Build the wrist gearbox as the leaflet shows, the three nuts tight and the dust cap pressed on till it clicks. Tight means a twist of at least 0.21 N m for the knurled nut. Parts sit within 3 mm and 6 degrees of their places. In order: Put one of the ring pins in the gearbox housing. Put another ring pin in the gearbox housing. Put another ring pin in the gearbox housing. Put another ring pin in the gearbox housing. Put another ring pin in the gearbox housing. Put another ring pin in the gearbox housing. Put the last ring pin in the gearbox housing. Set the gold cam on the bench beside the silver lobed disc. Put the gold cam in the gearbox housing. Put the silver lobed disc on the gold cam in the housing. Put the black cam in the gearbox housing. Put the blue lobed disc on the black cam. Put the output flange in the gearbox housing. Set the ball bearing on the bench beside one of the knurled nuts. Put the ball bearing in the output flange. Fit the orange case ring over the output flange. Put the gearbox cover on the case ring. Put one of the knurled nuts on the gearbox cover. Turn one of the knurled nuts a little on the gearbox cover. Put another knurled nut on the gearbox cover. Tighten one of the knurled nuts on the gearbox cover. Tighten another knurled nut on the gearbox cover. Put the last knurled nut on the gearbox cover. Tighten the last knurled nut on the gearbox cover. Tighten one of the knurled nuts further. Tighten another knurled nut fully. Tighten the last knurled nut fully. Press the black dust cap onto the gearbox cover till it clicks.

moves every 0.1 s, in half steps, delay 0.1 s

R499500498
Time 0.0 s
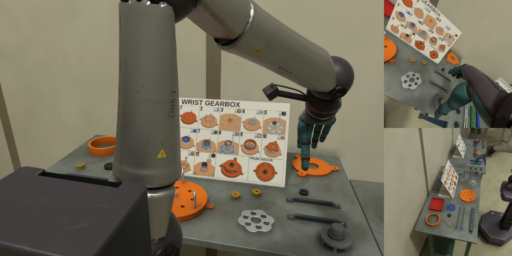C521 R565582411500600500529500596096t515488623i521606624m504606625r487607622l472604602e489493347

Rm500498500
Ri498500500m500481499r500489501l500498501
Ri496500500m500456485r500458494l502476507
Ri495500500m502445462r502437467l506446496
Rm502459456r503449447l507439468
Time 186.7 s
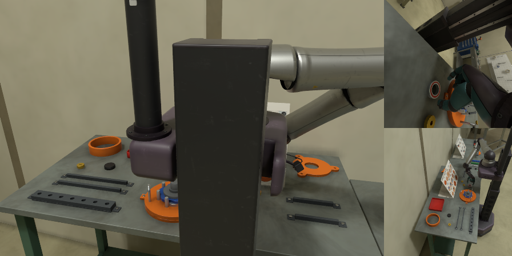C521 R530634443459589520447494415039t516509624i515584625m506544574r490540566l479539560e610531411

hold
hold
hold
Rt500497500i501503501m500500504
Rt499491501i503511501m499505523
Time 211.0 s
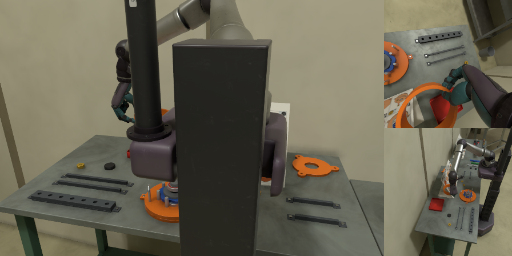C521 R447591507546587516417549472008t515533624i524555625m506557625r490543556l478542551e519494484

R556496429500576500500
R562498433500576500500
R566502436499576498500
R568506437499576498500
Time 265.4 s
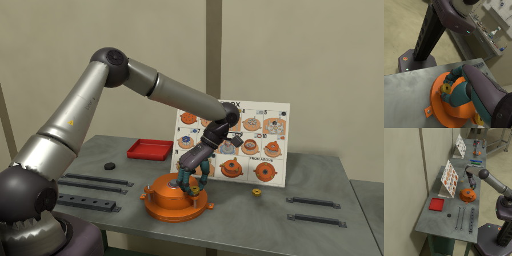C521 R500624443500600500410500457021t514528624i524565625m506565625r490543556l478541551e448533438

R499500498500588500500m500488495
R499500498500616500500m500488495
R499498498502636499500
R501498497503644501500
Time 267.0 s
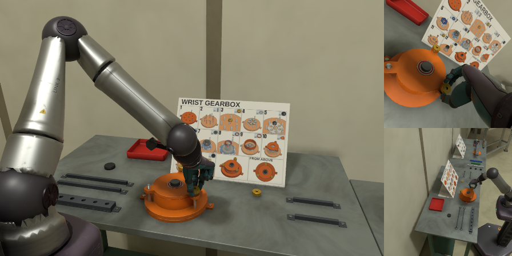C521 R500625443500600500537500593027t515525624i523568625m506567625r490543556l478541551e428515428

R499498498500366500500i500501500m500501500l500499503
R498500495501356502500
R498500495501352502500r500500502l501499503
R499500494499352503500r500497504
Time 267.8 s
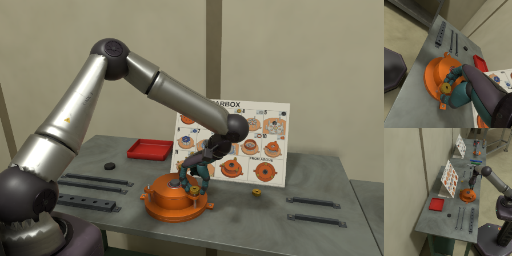C521 R500625443501600500405501531031t515524624i524570626m506569625r490540564l478540556e451530434

R499500498499376503500
R500498500499406503500t500505500i500494500m500496500r500500501
R499498498498462501500t499500500i500499500m500499500
R501498497500520500500t500508498i500496499m500496498r500500499l501501500
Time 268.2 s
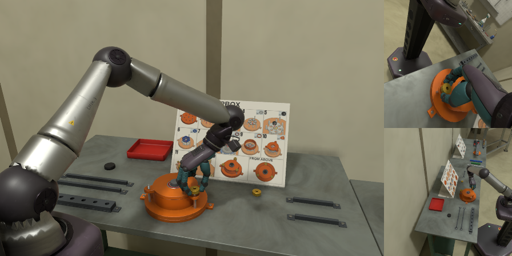C521 R500625443500600501406500466024t516527625i524566626m506566626r490540566l478539559e449533437

R501498497500576500500t501515496i499493498m500492497r500500497l501501498
R501498497500612500500t502521494i499490497m499490496
R499498498500634500500t503519494r500500497l501500497
R499498498500642500500t503519494i498489497m499489496r500500497
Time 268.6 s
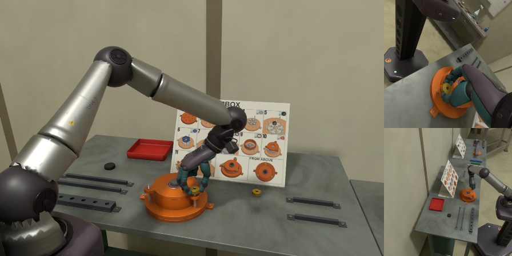C521 R500625442500600500400500506021t514529624i524565625m506566625r490540563l479540557e451531435

R499498498502646499500t503519494l500500498
R500498500502648499500r500500497l500500498
R500498500502648499500l500500498e442452484
R500498500502646499500
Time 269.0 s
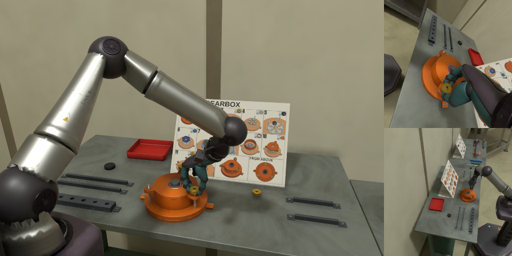C521 R500625443501600500438501578021t516529624i524565626m506565625r490540560l479539555e446523431

R500498500502646499500m500491497r500501497l500501498
R499498498502642499500t501515496i499492498m500494498r500501498
R501498497500622500500t500506499i500498500m500498500r500500501l501500500e403470489
R501498497500592500500t500499500i500502500m500502500l500499501
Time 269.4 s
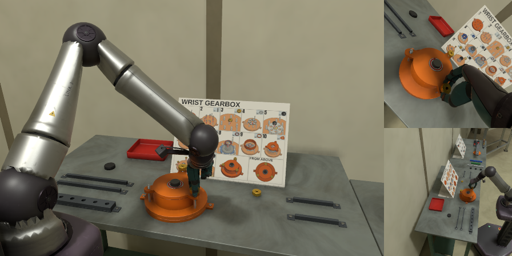C521 R500625443500600500506500600021t516528624i524564626m506564625r490541558l479540553e436518429

R501498497500536500500t500498500i500504500m500504500
R501498497499480498500t500496500i500505500m500505500l500500501
R501498497499424498500
R501500497500386500500m500501500e587530513
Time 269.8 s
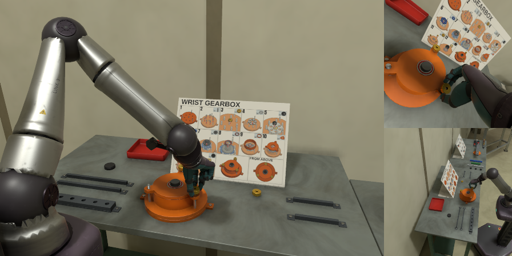C521 R500625443500600500537500593028t516525625i524568626m506568625r491540560l478539554e428516428

R499500498501364502500t500500499i499501500m500500499r500500502l500500502
R498500496501356502500l500500503
R498500495501354502500m501501500r500500502l500500503
R499500494501352502500t499500500r500500502
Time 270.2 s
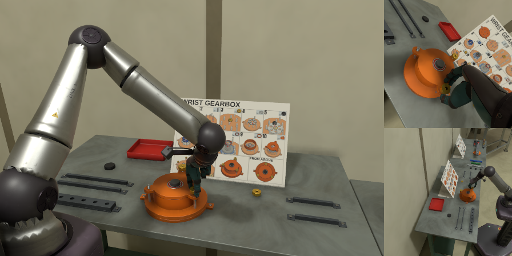C521 R500625443501600500460501592031t516524624i524570626m506569625r491540561l478540556e445523431

R500500496501352502500r500500502l500500502
R500498496499352503500r500500502
R498498496499354503500r500500502
R499498498499358503500t500504500i500493499m500495500r500500502l501499501
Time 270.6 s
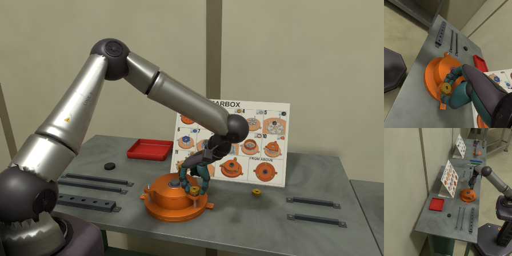C521 R500625443501600501405501531031t515524624i524570626m507570625r491540564l478540558e451530434

R499498498499376503500
R500498500498406501500m500495500
R499498498498462501500t500503500i500501500m500501500
R501500497500520500500t500505499i500497499m500497499
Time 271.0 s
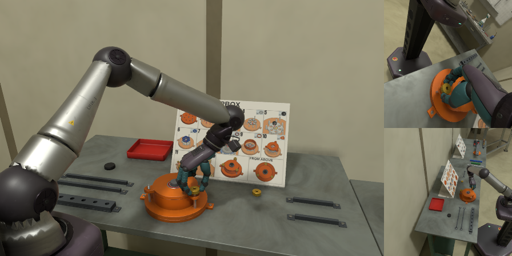C521 R500625443500600501405500470024t515526624i524566625m507566626r491540565l479539559e449533437

R501500497500576500500t501513497i499493498m499493497r499500498l500500498
R501500497500612500500t502518494i498489497m499489496r500500497
R499498498500634500500l501500497
R499498498500642500500t503518495r500500497
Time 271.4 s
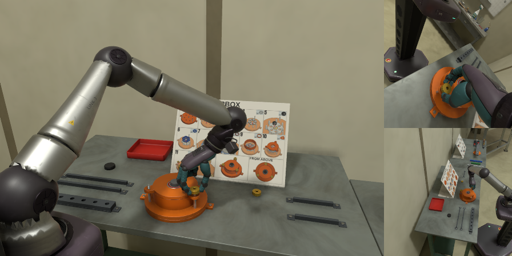C521 R500625442500600500400500497021t514528624i524565625m506565625r490540564l479539558e451532436

R499498498500646500500i499490497r500500497l501501497
R500498500502648499500
R500498500502646499500r500500497l500500498e442454484
R500498500502646499500l500500498
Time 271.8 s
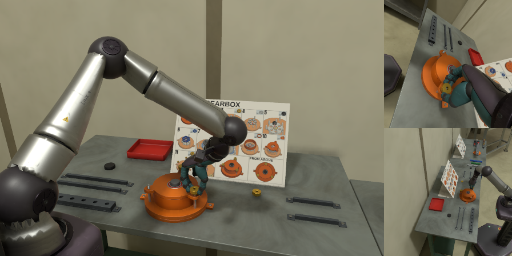C521 R500625443500600499430501571021t515529624i524565625m506565625r491540560l479540555e449525432

R501498497502646499500
R501498497502642499500t501514496i498493498m500494498r500501499
R501498497502622499500t500505499i499498500m500498500r500501500
R501498497500596500500t500499500i500501500m500502500r500500501l500500501e419480495
